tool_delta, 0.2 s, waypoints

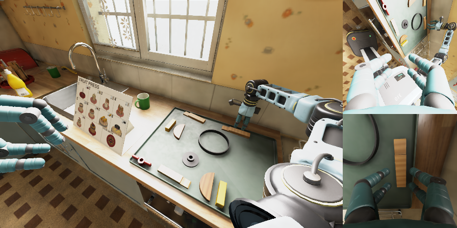R 373 513 532, -1 100 -1, 50 1 87, 39, tips 19 -28 131, 19 27 131, -19 28 131, -19 -28 131. L -208 183 143, 61 78 17, 65 -61 45, 34, tips 19 25 131, 19 -25 131, -19 -25 131, -19 25 131. Base. Head -34 40. Camera 1503, 0 64 77, 100 0 0

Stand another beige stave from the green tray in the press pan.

R496504504499500497501t500500500i500500500m500500500r500500500 L500500500500500500499i500500500m500501500r500500500 B500500500
